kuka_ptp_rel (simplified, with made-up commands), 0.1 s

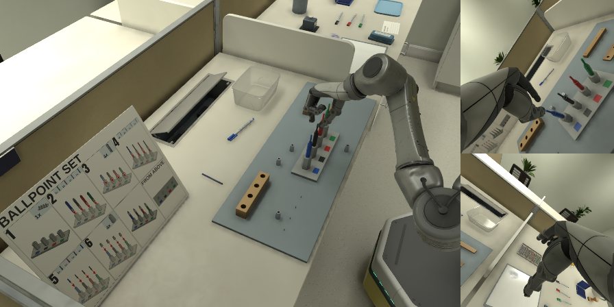R joints 64 76 -30 103 -105 89 -143, 604 -319 417, 0 0 -100, 100 0 0, 104, tips 9 -10 133, 25 112 135, 7 113 135, -11 113 131. L joints 25 55 -33 136 29 -84 38, 567 267 191, 15 17 -97, -94 34 -8, 5, tips 16 -35 134, 17 -66 136, 7 -47 80, -11 -44 71. Torso joints 711. Base. Camera 394 1125 865, 33 -65 -69, -89 -46 1

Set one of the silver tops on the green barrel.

L: GRIP(5.4)
